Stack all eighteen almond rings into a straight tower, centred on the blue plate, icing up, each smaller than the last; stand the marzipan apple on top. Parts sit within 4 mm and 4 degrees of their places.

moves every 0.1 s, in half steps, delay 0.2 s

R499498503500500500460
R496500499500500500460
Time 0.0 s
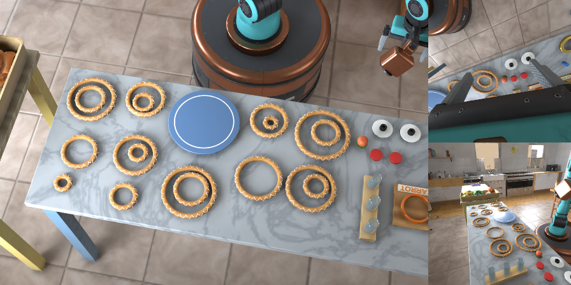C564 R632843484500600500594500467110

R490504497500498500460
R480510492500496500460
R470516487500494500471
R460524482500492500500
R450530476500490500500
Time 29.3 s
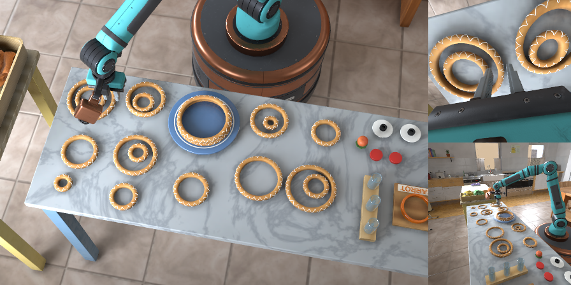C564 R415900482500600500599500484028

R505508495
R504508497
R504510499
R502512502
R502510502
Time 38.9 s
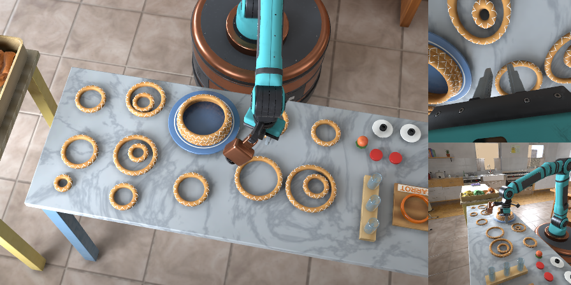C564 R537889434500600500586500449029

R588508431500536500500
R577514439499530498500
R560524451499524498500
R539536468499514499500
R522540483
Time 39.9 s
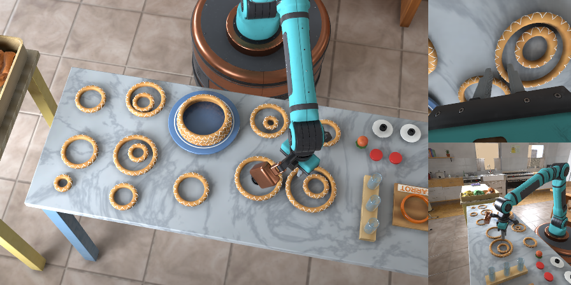C564 R559900417500600500568500427029

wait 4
R497496503
hold
hold
hold
R497498503
R500502503
R500508503
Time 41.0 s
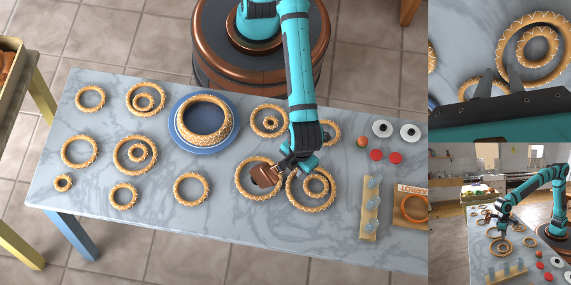C564 R558900417500600500568500427029

R502510504
R500510503
R500510503
R501510501
R500510503
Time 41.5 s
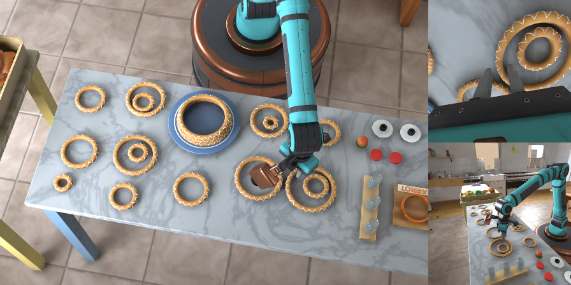C564 R559902417500600500568500427029

R500510503
R497510503
R499510501
R499506501
hold
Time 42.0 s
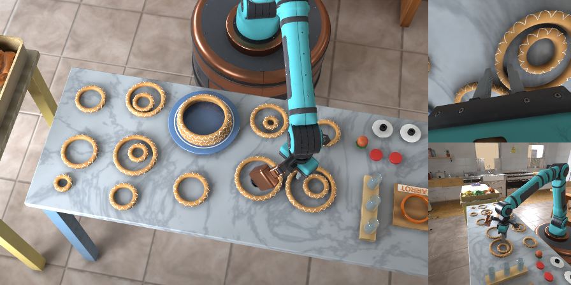C564 R559906417500600500568500427029

hold
hold
R500496503500502500494
hold
hold
R499496501500500500494
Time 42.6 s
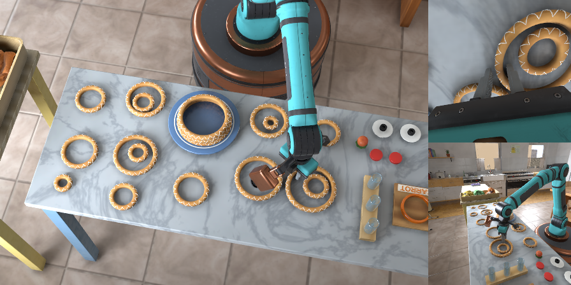C564 R559906417500600500568500426023

hold
R499498501500500500494
hold
hold
hold
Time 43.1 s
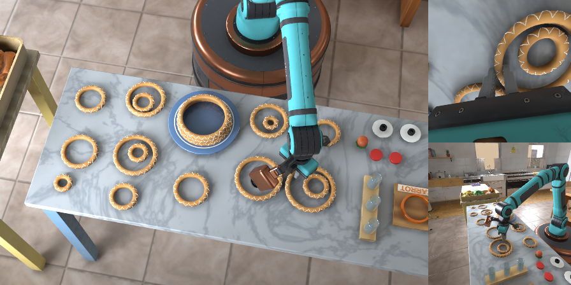C564 R559906417500600500568500426016

R499498501500500500494
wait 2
R499490501
R499480501
R499462504
R499448504
R497430506499498499500
R493418507
R468420523499494499500
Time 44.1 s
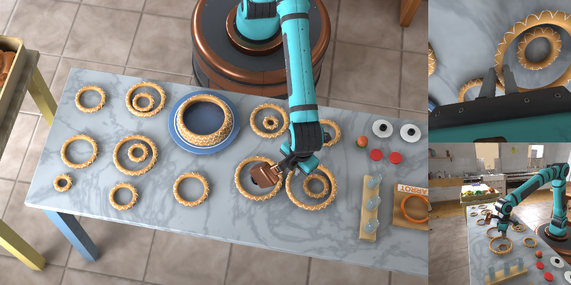C564 R559898417500600500568500427016

R439432539500494500500
R412458555500492500500
R403478562500492500500
R400492567500492500500
R399494568499492501500
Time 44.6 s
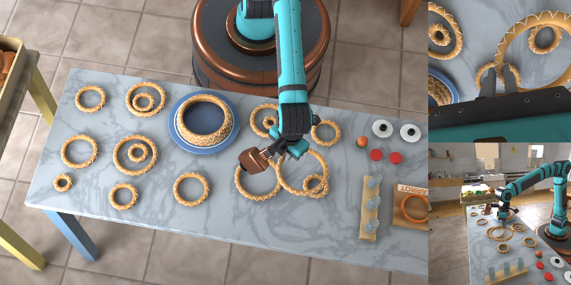C564 R545886426501600500571499430016

R395494569499492501500
R394494571500492500500
R393496570500492500500
R395498569501492501500
R396500569500490503500
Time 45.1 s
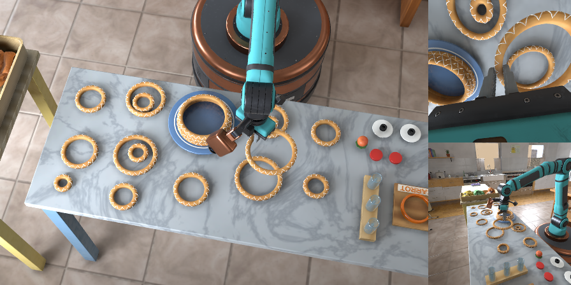C564 R522885441501600500576499435016

R397500568501492502500
R397498566500492500500
R397498566500492500500
R396496565498492501500
R396496565500492503500
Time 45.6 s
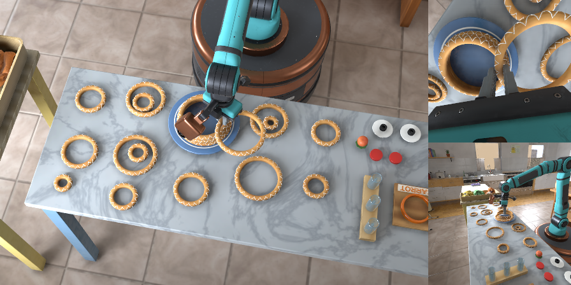C564 R499886455501600500580499440016

R405496560501494502500
R418498554
R436502545500498500500
R450506537
R468512524
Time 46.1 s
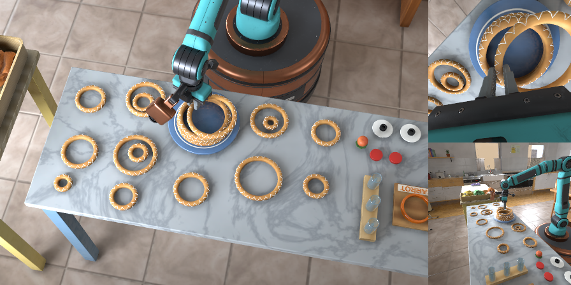C564 R479886468501600500582499443016

R483514514
R495512506
hold
hold
hold
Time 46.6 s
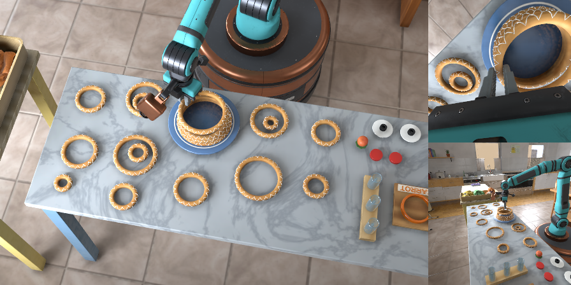C564 R474889471500600500583500444016

hold
hold
R503498501
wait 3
R503500501
R503504501
R506508501
R506510501
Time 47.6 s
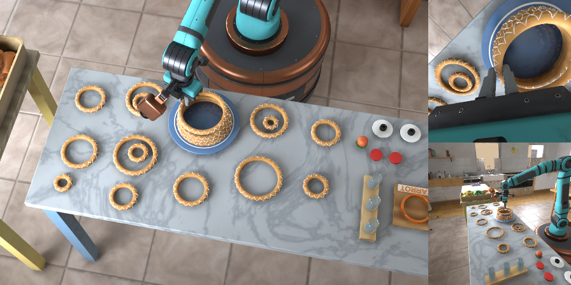C564 R475889471500600500583500444016

R503508501
R503506501
hold
hold
hold
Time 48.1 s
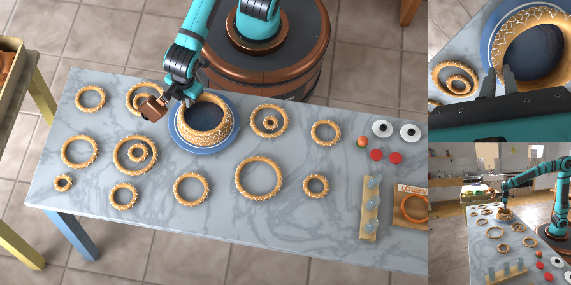C564 R475892471500600500583500444016

R500498500
R500500500
R500504500
R500504500
hold
R501502502
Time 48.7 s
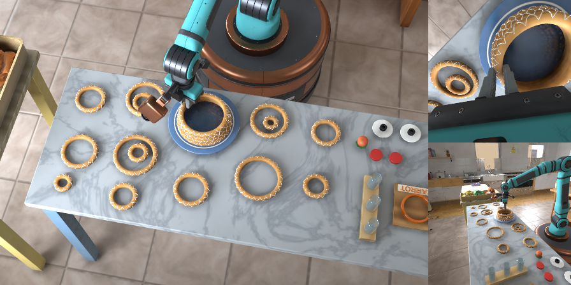C564 R475892471500600500583500444016

R501498502
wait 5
R501498502500500500514
hold
hold
hold
hold
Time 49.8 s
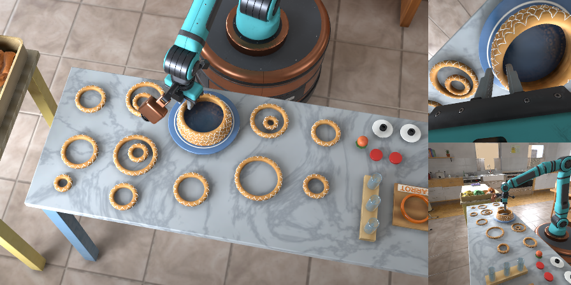C564 R475892471500600500583500444030

hold
R500490500
R500480500
R503464498
R510454493
R527454476
R545462459
R566478440
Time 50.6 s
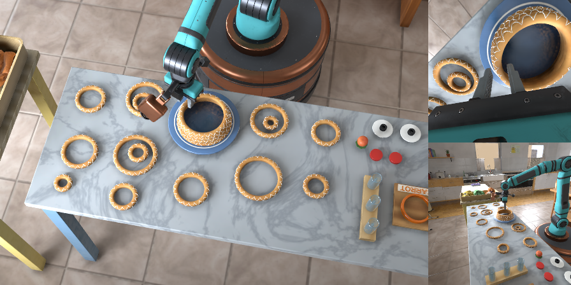C564 R476886470500600500583500444030

R577492432500498500500
R586498424
R587500421
R583500420
R582500421499498498500
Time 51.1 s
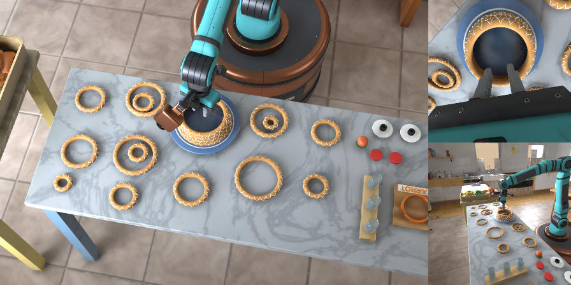C564 R493883454500600500583500444030

R582500421
R584498420499496498500
R587500421
R586500420
R587500421
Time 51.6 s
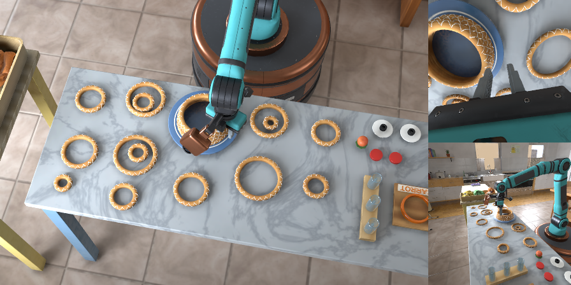C564 R512884436500600500584500446030

R586502419500498500500
R585500422
R582504424
R580508424499498498500
R578518425
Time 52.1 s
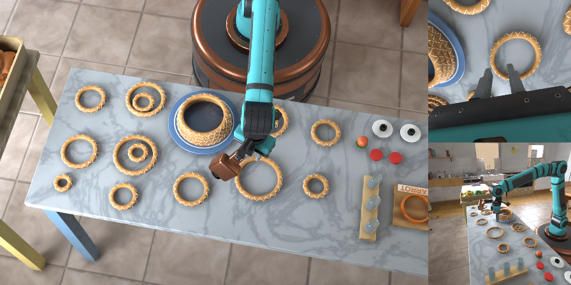C564 R531884417500600501585501447030

R563538439499498498500
R549554458
R527560479
R514554492
R504542500
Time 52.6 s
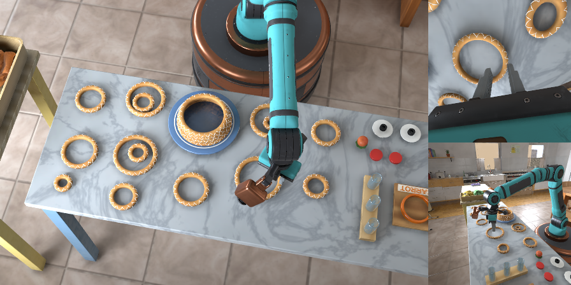C564 R544892405500600501585500448030

R501526502
R499512503
hold
hold
hold
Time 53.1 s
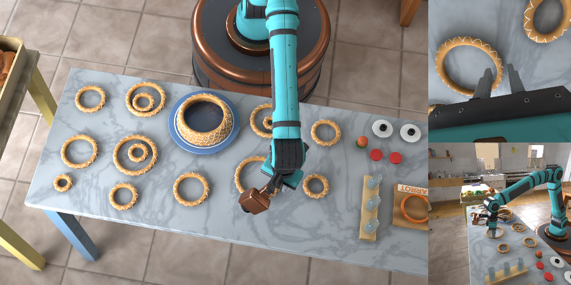C564 R545900404500600500585500448030

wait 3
R497496502
hold
hold
R499496503
hold
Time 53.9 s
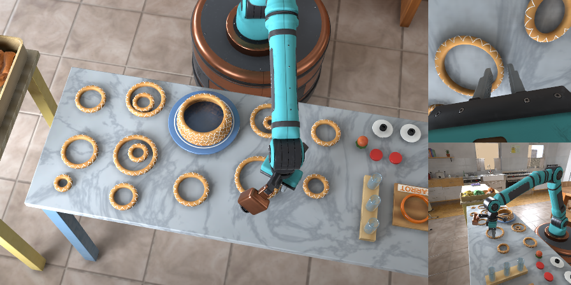C564 R545900404500600500585500448030

hold
R499500503
R499504503
R501508502
R501510502
R501510502
R499510503
R497510502
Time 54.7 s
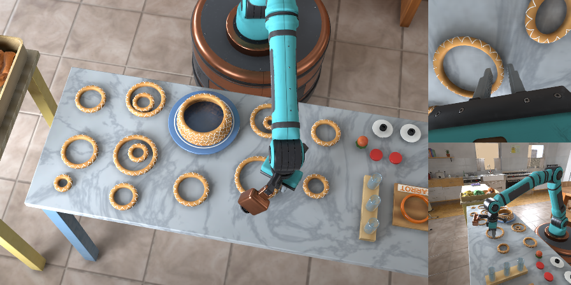C564 R545902404500600500585500448030

R497512502
R498512504
R499512503
R499508503
hold
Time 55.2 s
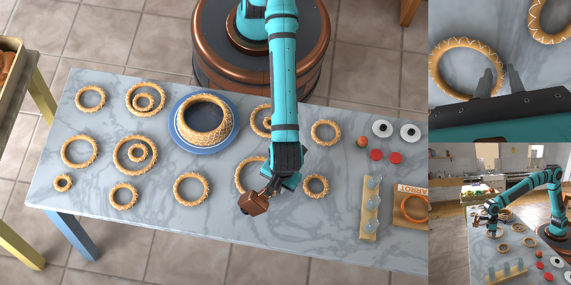C564 R545905404500600500585500448030

hold
hold
R499496503500500500494
hold
hold
R498496501500500500494
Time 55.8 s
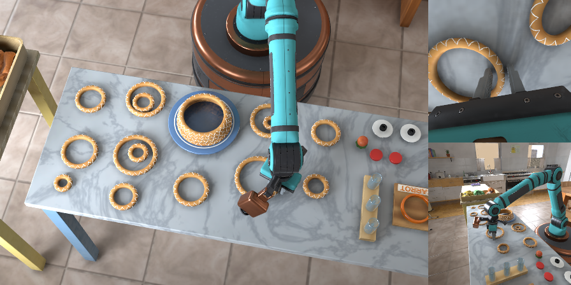C564 R545906405500600500585500448024

hold
R498498501500500500494
hold
hold
hold
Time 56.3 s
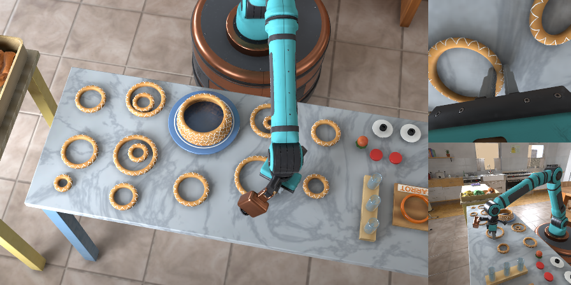C564 R545906404500600500585500448016

R499498503500500500494
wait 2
R499490503
R499480503
R500462500
R497446499
R498428501
R496412505
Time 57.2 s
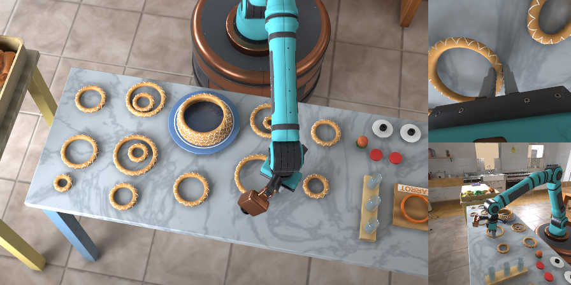C564 R545901404500600500585500448016

R486404520
R472408538
R447436563
R432466581
R420492591
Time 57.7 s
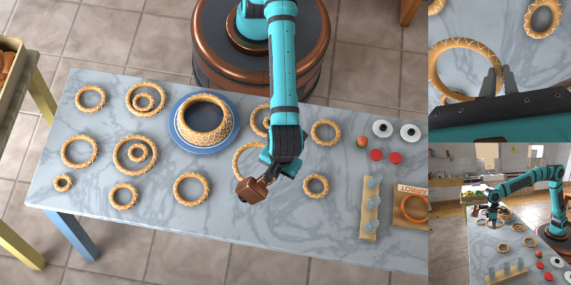C564 R539882411500600500585500448016

R418498592
R415500594
R415498594
R415498596
R418496597
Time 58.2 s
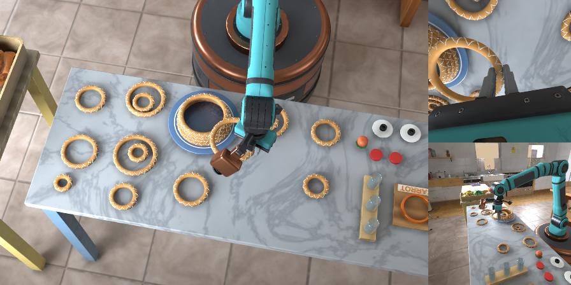C564 R522882430501600500585499448016

R426496590
R433496578
R446500561
R458506547
R476514529
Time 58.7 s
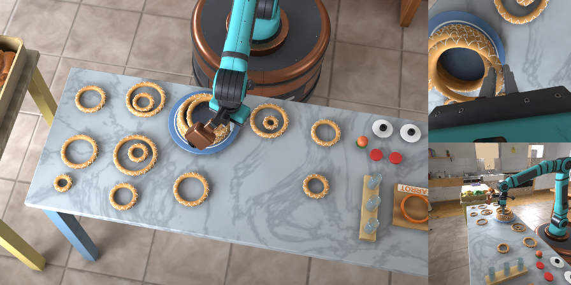C564 R506882448501600500585499448016

R487516517
R495512508
hold
hold
hold
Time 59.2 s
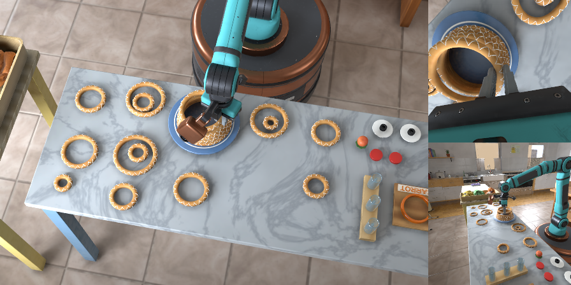C564 R503886452500600500585500448016

hold
hold
R501498502
R503498501
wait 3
R499498503
R499502503
R499506503
R501510502
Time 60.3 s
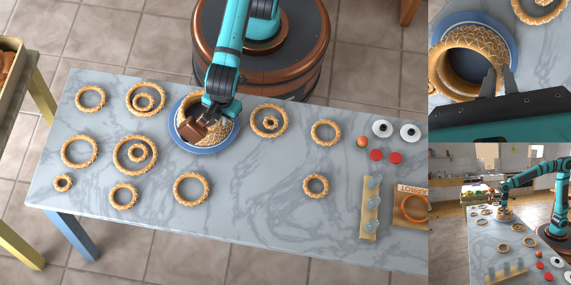C564 R503886452500600500585500448016

R501510502
R502510503
R499508503
R499506503
hold
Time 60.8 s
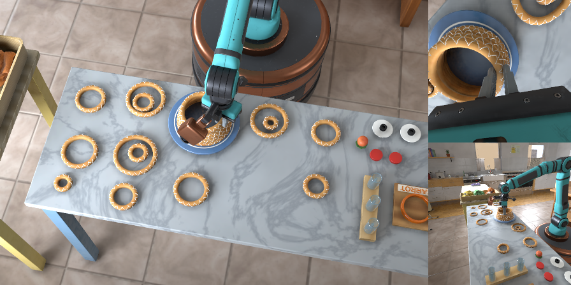C564 R503888452500600500585500448016

R501500502
R501500502
R499502503
R499502503
hold
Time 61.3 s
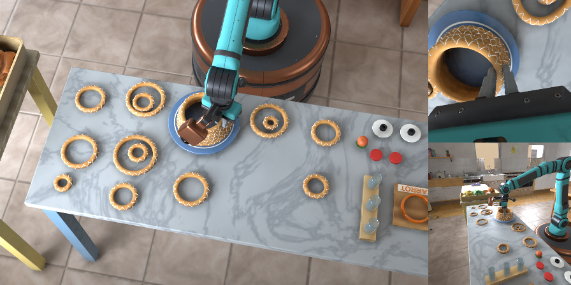C564 R503890452500600500585500448016

R501498502
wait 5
R499498503500500500514
hold
hold
hold
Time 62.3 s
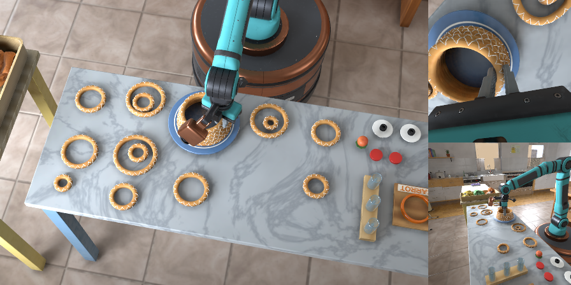C564 R503890452500600500585500448030

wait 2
R501488502
R503478501
R500462500
R493454500
R471454499
R447460494
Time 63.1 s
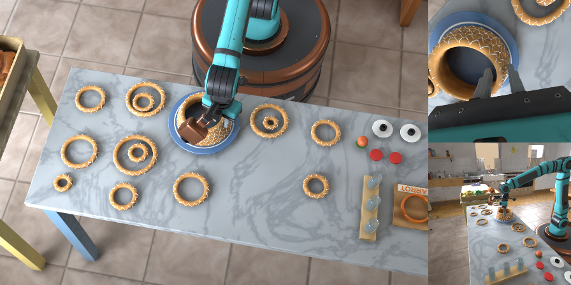C564 R503886452500600500585500448030

R419476491
R398488487
R385498488
R381500488498500501500
R382500487
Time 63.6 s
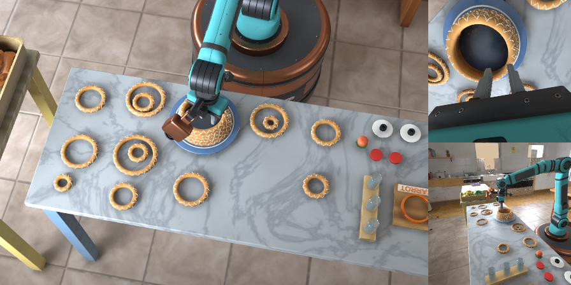C564 R488880450501600500585500448030

R383502484
R383500485
R383500485
R386500485
R388502486
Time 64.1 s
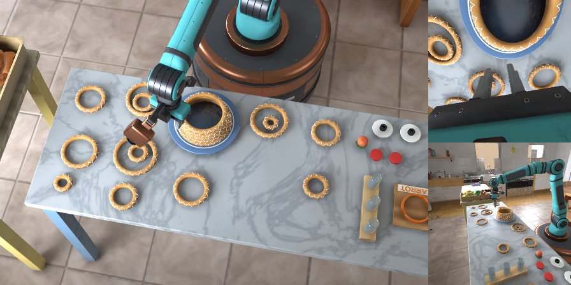C564 R461880447501600500585499448030

R388504486
R388506486
R391518487
R399536489
R425556489
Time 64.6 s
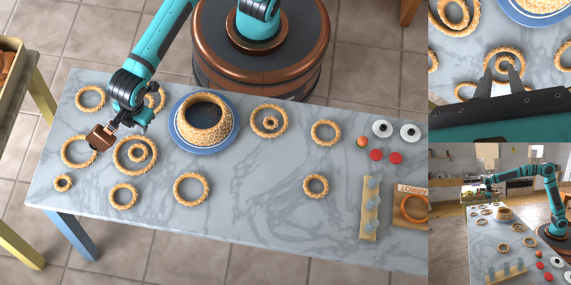C564 R436881443501600500585499448030

R453566491
R478564495
R493556500
R499542503
R504528502
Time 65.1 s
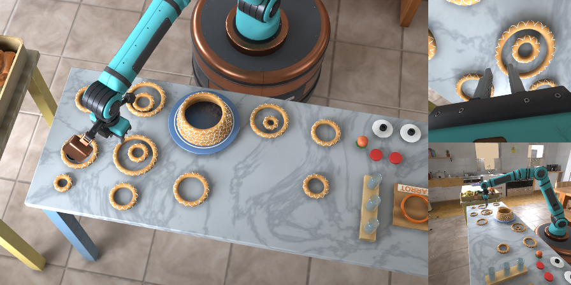C564 R422896441501600500585499448030

hold
R503502501
hold
hold
R501500502
